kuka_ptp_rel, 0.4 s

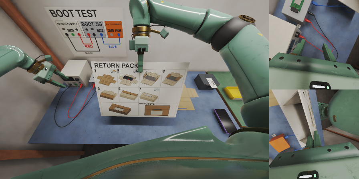R joints 98 28 -84 88 -106 132 -59, 410 -107 328, -49 12 -87, -84 21 50, 3. L joints 82 46 -84 58 139 -95 -56, 566 326 175, -3 -43 -90, -100 4 1, 60. Torso joints 376. Base. Head -13 55. Camera 124 -16 601, 56 -13 -82, -22 -97 0

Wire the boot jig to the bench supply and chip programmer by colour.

R: PTP_REL {A1 0.23, A2 -9.15, A3 -0.52, A4 -8.37, A5 0.23, A6 -0.98, A7 0.29}
R: GRIP(0.0)
